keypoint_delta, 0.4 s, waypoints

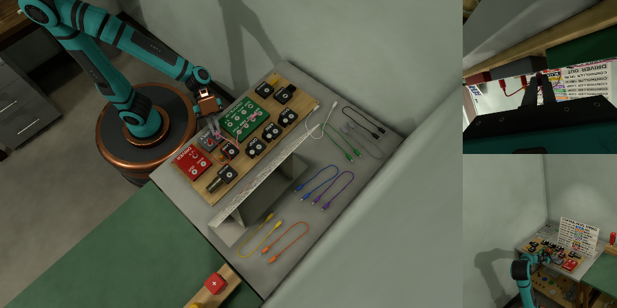R -128 975 561, 31 35 -88, 94 0 33, 11. Camera 1019, -6 90 43, 100 7 0

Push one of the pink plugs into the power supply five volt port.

R500507499510502505489502497
